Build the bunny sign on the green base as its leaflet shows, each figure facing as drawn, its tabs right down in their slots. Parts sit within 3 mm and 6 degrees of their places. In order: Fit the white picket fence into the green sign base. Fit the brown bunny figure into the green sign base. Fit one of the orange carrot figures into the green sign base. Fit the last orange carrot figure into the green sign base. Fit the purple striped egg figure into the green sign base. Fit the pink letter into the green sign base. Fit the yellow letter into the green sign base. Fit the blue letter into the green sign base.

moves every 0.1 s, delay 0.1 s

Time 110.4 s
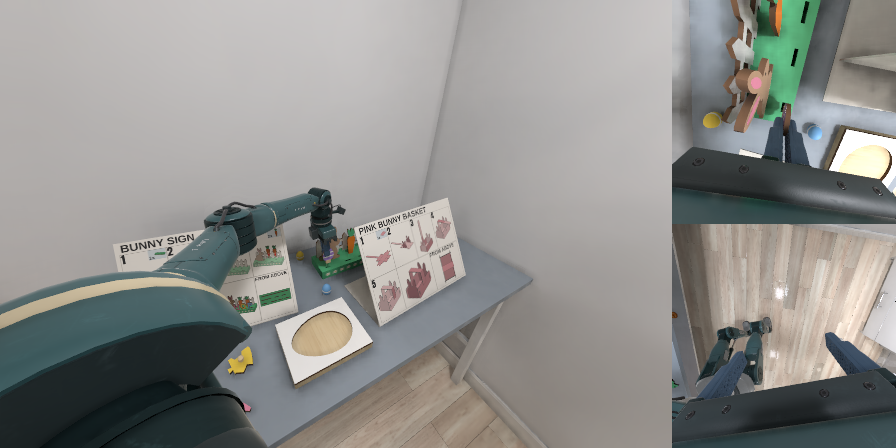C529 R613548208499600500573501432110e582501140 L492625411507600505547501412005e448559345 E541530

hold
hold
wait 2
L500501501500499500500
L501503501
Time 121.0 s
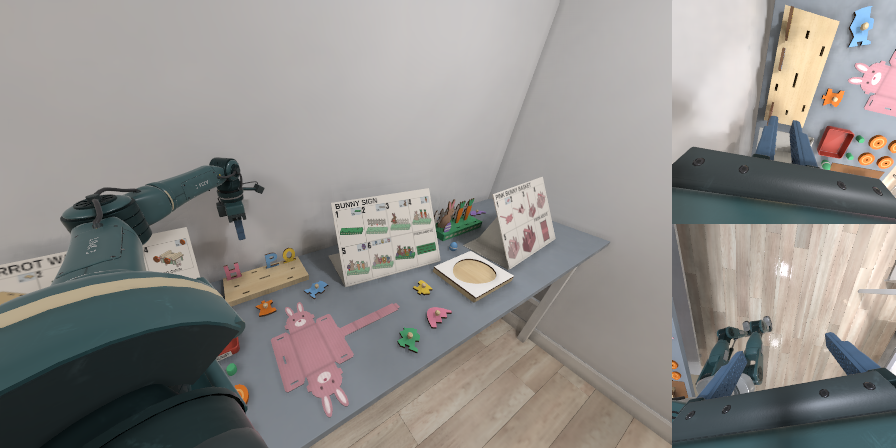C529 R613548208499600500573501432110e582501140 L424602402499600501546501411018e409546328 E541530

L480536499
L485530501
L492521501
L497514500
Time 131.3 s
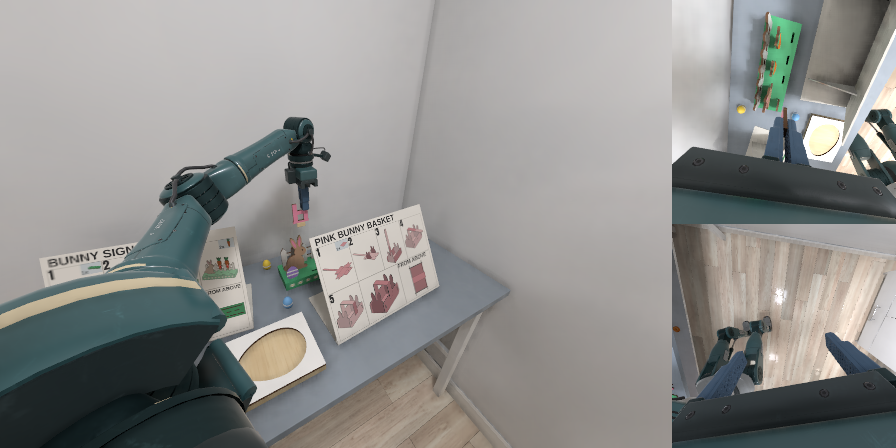C529 R613548208499600500573501432110e582501140 L478578404499600501547501412005e437543343 E541530

L510549506
L510549506
L510548507
L508546507
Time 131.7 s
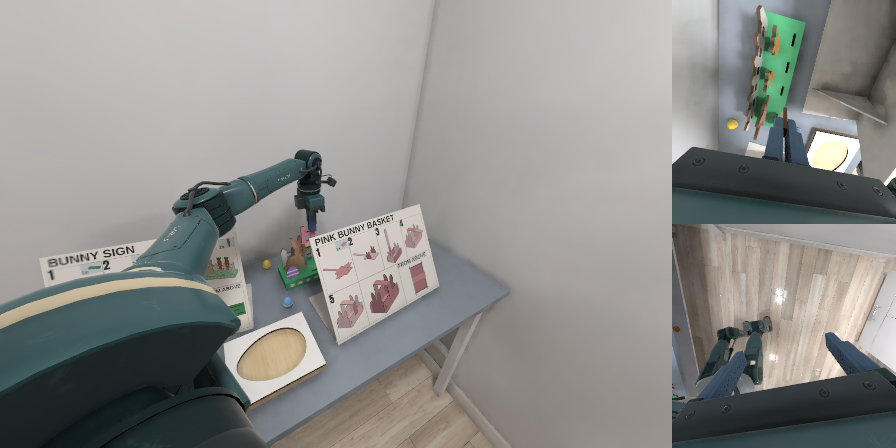C529 R613548208499600500573501432110e582501140 L482599406499600501547501412005e440550344 E541530

L506542507
L504534505
L503525504
L502517502
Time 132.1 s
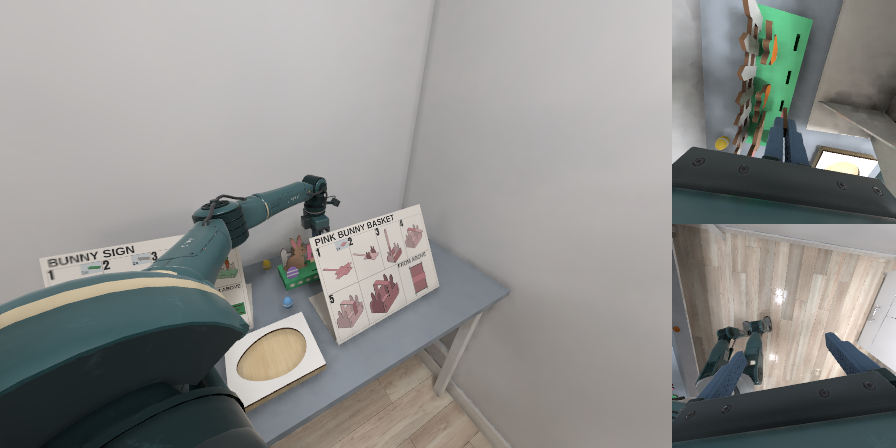C529 R613548208499600500573501432110e582501140 L485616409499600501547501412005e445556345 E541530

L500512501
L500506500
L500502500
hold
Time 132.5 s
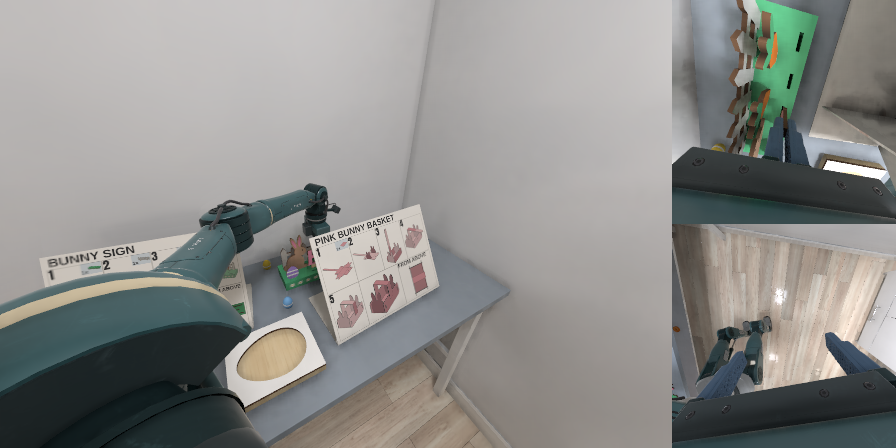C529 R613548208499600500573501432110e582501140 L485622410499600501547501412005e447558345 E541530

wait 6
L500501500
L500503500
L501505500
L501505500
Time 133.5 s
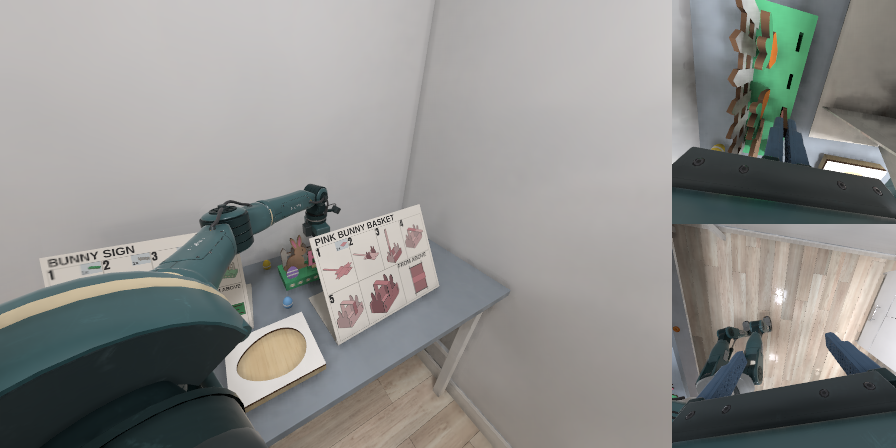C529 R613548208499600500573501432110e582501140 L485622410499600501547501412005e447559345 E541530

L501505500
L500505500
L500505500
L500505500
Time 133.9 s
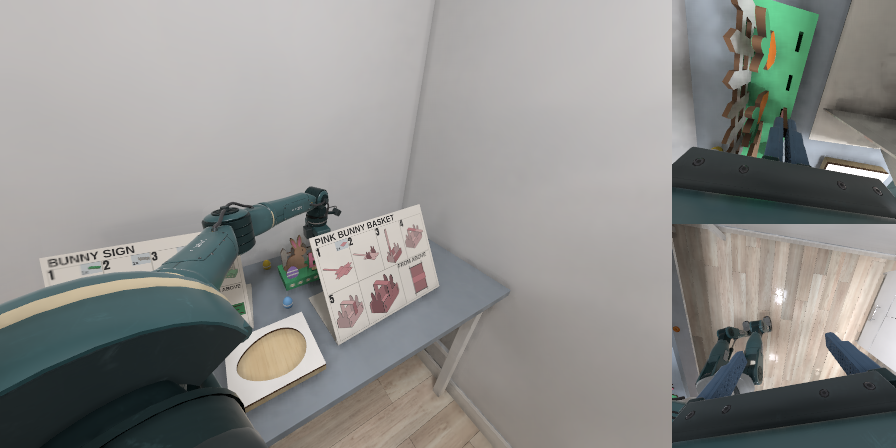C529 R613548208499600500573501432110e582501140 L486624410499600501547501412005e448559345 E541530

L500506500
L499506500
L499508501
L500501501
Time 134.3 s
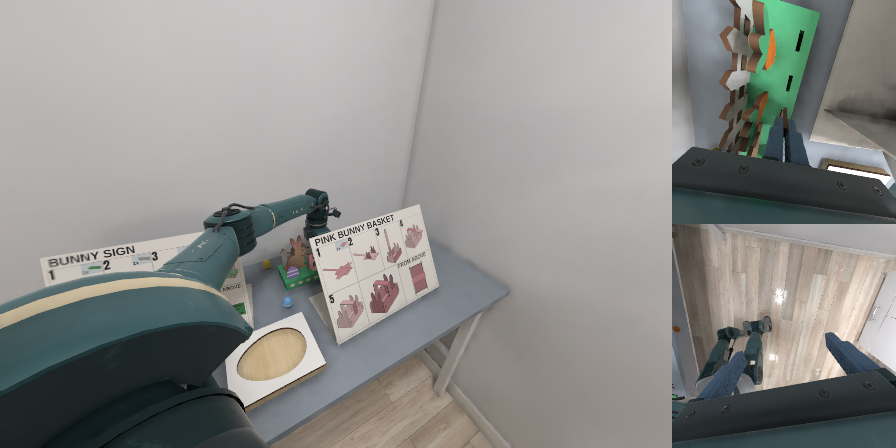C529 R613548208499600500573501432110e582501141 L486626410499600501547502412005e448560345 E541530

hold
L499501500
hold
hold
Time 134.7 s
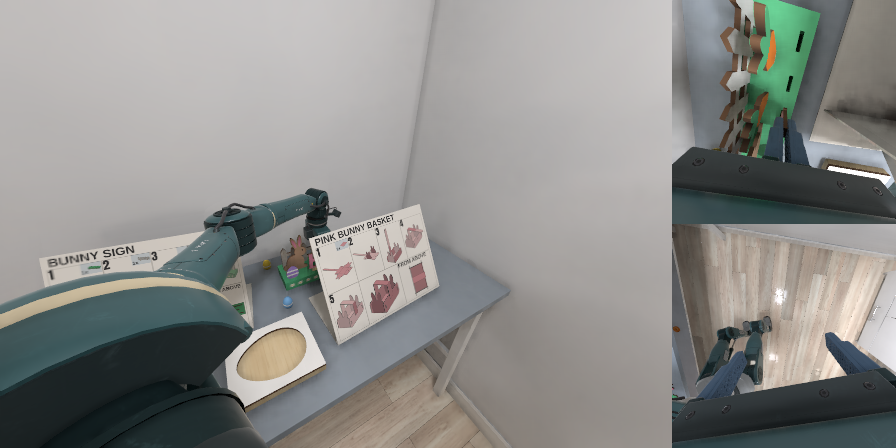C529 R613548208499600500573501432110e582501140 L486626410500600501547501412005e448560345 E541530

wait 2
L498501500
L498501501
L498502501
L499502501
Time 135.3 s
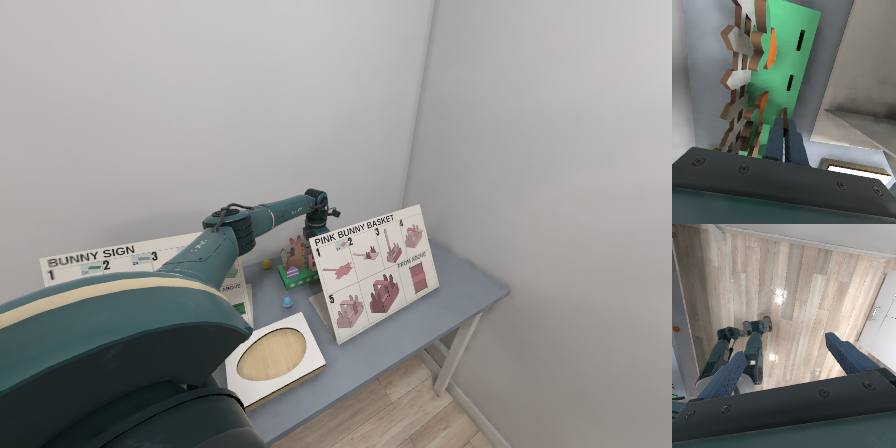C529 R613548208499600500573501432110e582501140 L485626410500600501547501412005e448560345 E541530

L499504500
L500505500
L499507500
L499506500
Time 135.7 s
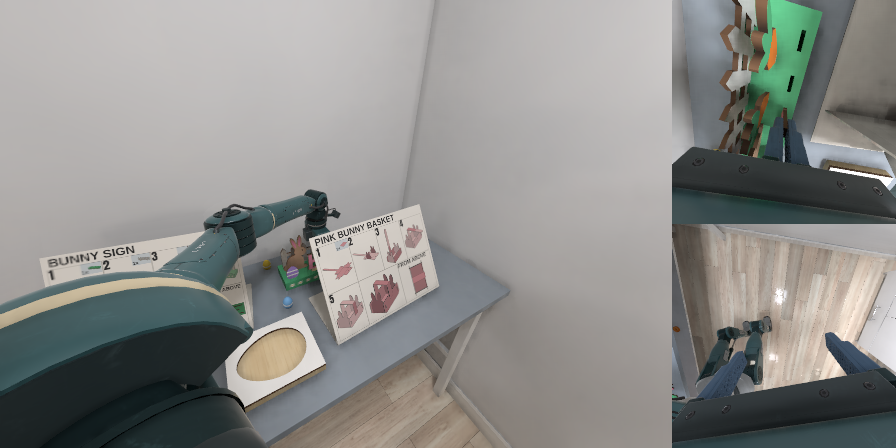C529 R613548208499600500573501432110e582501140 L485627410500600501547501412005e448560345 E541530

L499506500
L499506500
L499506500
L500506500
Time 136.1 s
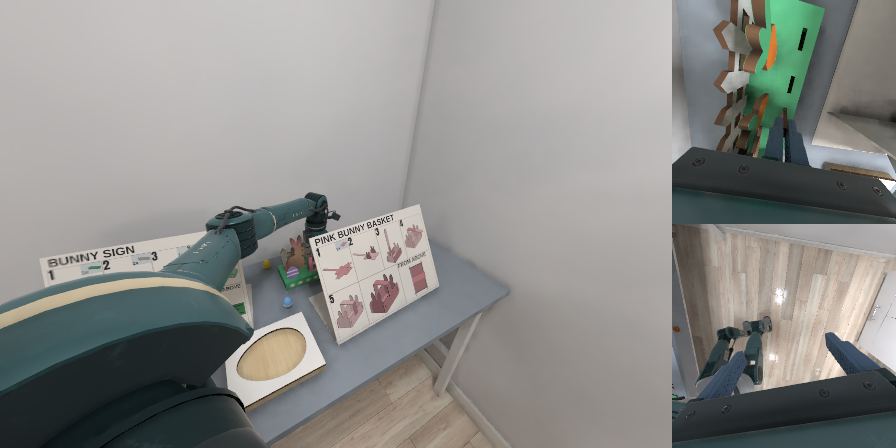C529 R613548208499600500573501432110e582501140 L485629410500600501547501412005e449561344 E541530

L500505500
hold
hold
L500501501
hold
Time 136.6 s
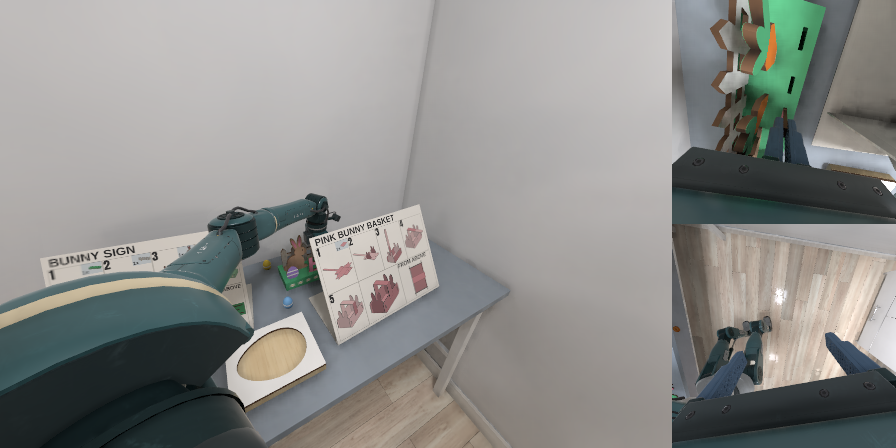C529 R613548208499600500573501432110e582501141 L485630410499600501547501412005e449562345 E541530

hold
hold
L500500500500500500500
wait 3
L500500500500500500514
L500500500500500500513
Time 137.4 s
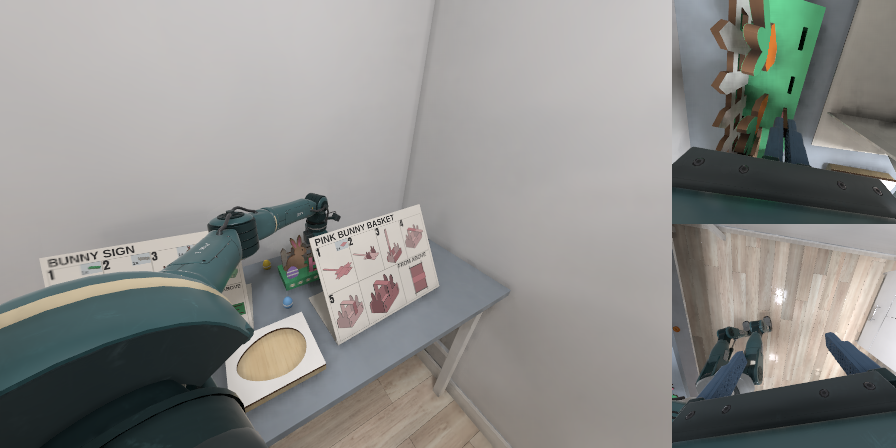C529 R613548208499600500573501432110e582501140 L485630410500600501547501412005e449562344 E541530

hold
hold
hold
hold
L500493499
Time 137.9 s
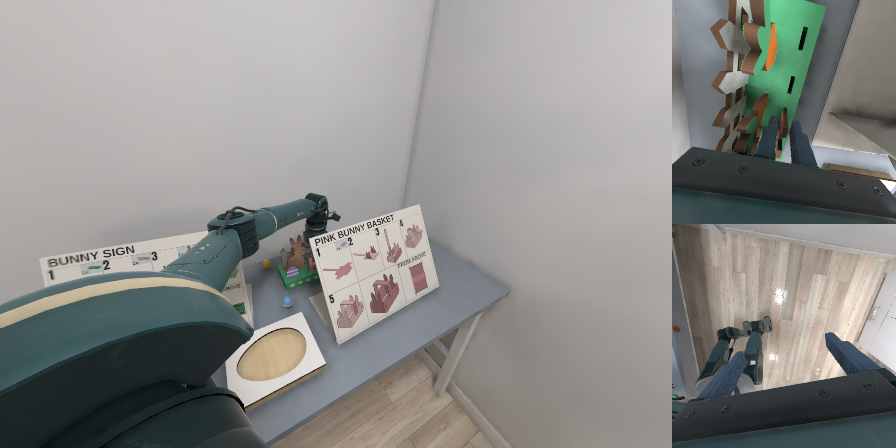C529 R613548208499600500573501432110e582501140 L485630410500600501547501412018e449562344 E541530

L500483499
L500469500
L498460501
L491452501
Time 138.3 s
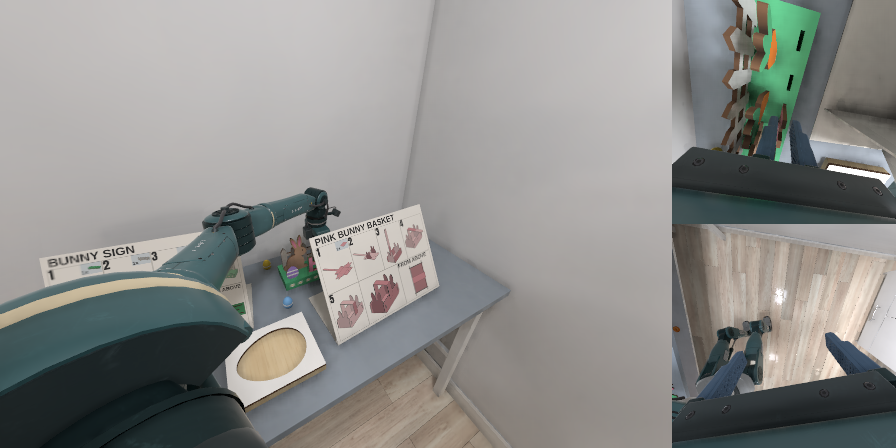C529 R613548208499600500573501432110e582501140 L485623410500600501547501412018e447559345 E541530

L485450499
L479451497
L476453496
L472455497500500501500
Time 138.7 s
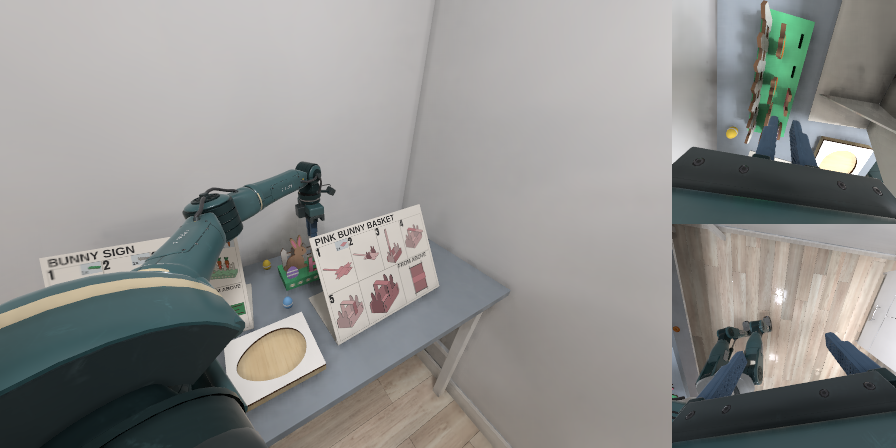C529 R613548208499600500573501432110e582501140 L480603410500600501547501412018e441551344 E541530

L469456497
L468458497
L469460496
L469463496
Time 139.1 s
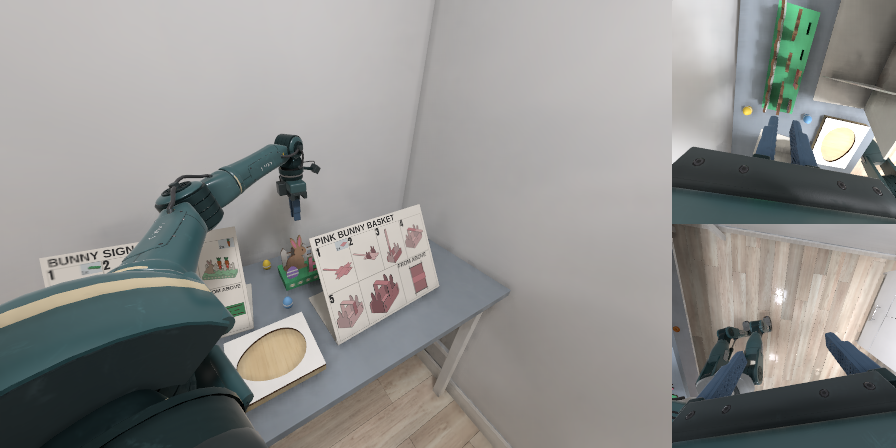C529 R613548208499600500573501432110e582501140 L467584408499600502547502412018e433545342 E541530

L469466496
L472474497
L477484498
L487497500
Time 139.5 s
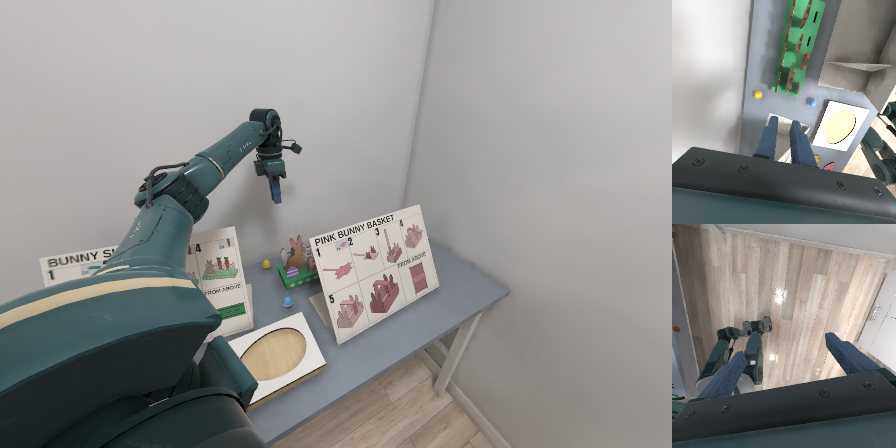C529 R613548208499600500573501432110e582501140 L455570407499600501547502412018e429540340 E541530

L494506500
L498507500
hold
hold
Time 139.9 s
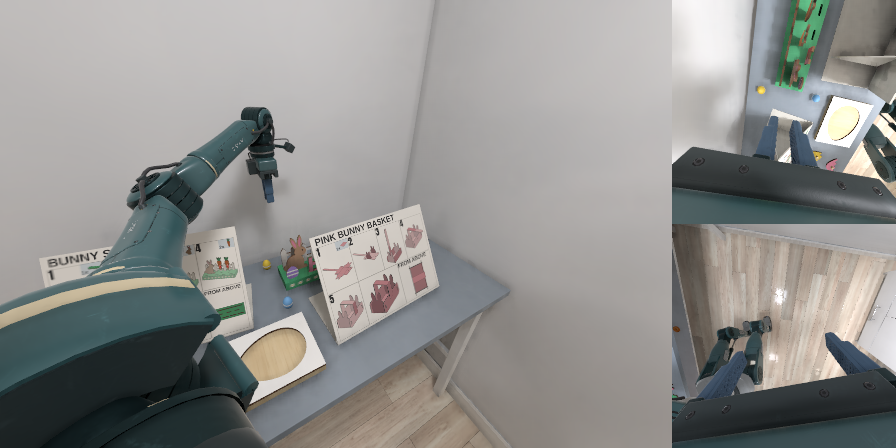C529 R613548208499600500573501432110e582501140 L451570406499600501547502412018e427541339 E541530

L501500500
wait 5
B498501500
B493503500
L500500500 B486507500
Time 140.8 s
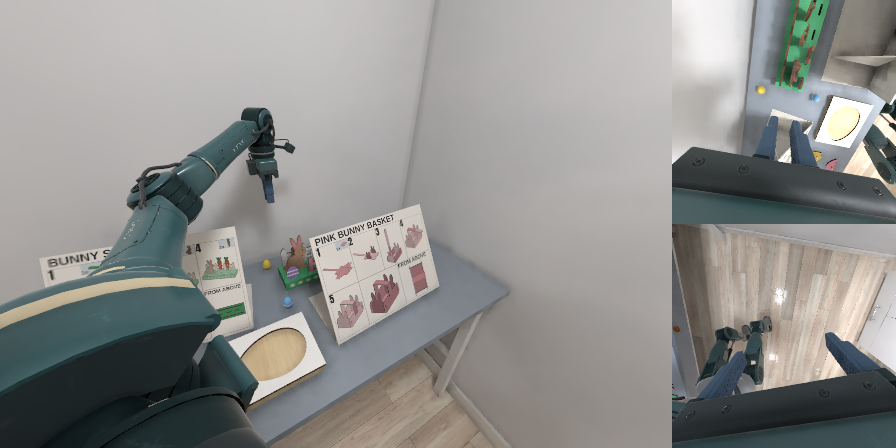C529 R612548208499600500573501432110e582501140 L451570406499600501547502412018e427541339 E541530

B478510500
B471514500
B464517500
B457521500
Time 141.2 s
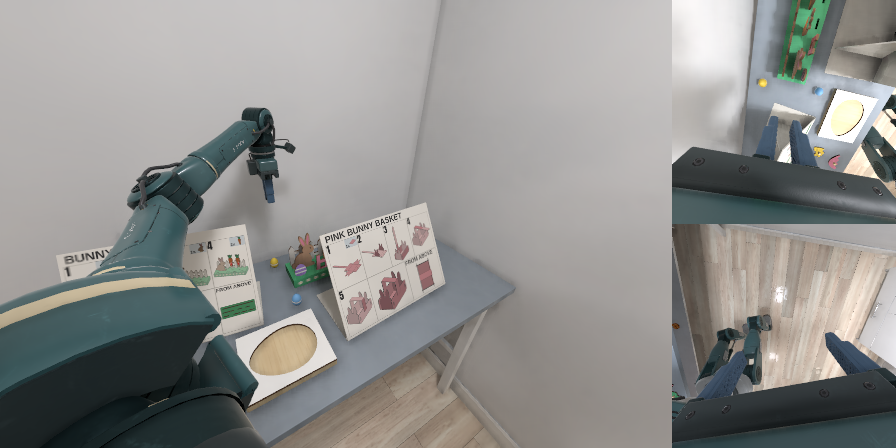C529 R612548208499600500573501432110e582501140 L451570407499600501547502412018e427541339 E541530

B452523500
B447525501
B443527501
L500500500 B439529500
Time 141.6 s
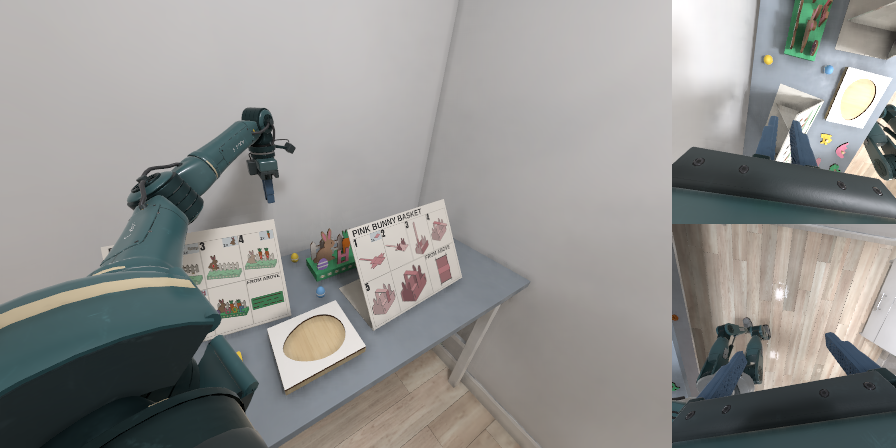C529 R613548208499600500573501432110e582501140 L451570407499600501547502412018e427541339 E541530

B436531500
B434532500
B434532500
B434531500
